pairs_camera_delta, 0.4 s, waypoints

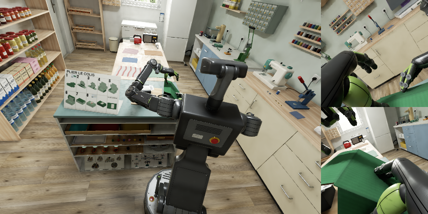R 118 -77 1269, -77 -5 64, 48 -71 52, 96, tips 16 -9 122, 21 101 126, 4 107 125, -13 107 122, -28 104 102. L 97 -217 1235, 32 70 64, -94 33 10, 73, tips 16 -3 125, 24 -91 125, 6 -91 125, -10 -40 66, -22 -39 60. Base. Camera 1701, 12 -77 -63

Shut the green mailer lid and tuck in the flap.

R: position x=+0 y=+0 z=+1 rotation rx=+0.1 ry=-0.8 rz=+0.4 grip=-1 thumb thumb_x=+0 thumb_y=+1 thumb_z=+0 index index_x=+0 index_y=+4 index_z=-2 middle middle_x=+1 middle_y=+0 middle_z=+0 ring ring_x=+0 ring_y=-1 ring_z=+0 little little_x=+0 little_y=+0 little_z=+0 | L: position x=+7 y=+5 z=+2 rotation rx=+0.3 ry=+1.1 rz=+1.9 grip=+1 thumb thumb_x=+0 thumb_y=+0 thumb_z=+0 index index_x=+0 index_y=+0 index_z=+0 middle middle_x=+0 middle_y=-1 middle_z=+0 ring ring_x=+0 ring_y=+0 ring_z=+0 little little_x=+0 little_y=+0 little_z=+0 | base forward=+0 left=+0 turn_left=+0.0
